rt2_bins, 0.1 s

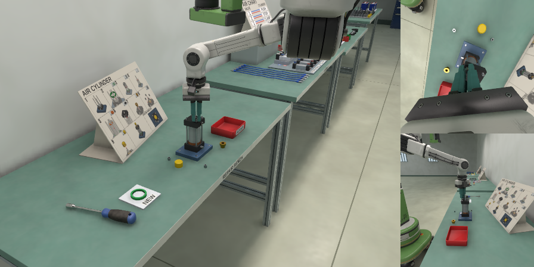R 808 -114 162, 0 0 -100, 66 75 0, 9. Base. Camera -52 676 684, 65 -61 -45, -68 -73 1

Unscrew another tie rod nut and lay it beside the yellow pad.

0 128 128 128 128 128 135 255 128 128 128
